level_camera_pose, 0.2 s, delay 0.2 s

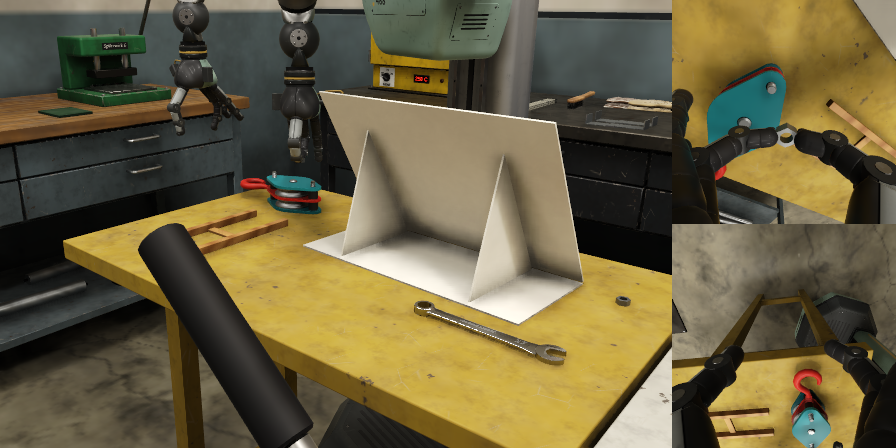R -309 261 1461, 0 100 0, 68 0 73, 72, tips 0 -46 145, 23 103 129, 0 44 147, -23 102 129. L -69 296 1263, 0 100 -9, -14 -9 -99, 12, tips 0 18 129, 23 -83 143, 0 -12 131, -23 -92 138. Base. Camera 1263, 0 32 95, 100 0 0
R423565615500600500568500573072t500500500i500500500m500500500r500500500 L483574566500600491486491401012t500500500i500500500m500500500r500500500 B500500500

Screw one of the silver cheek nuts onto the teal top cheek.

L489578568502600492496492400000t500498499m500504498r500499500
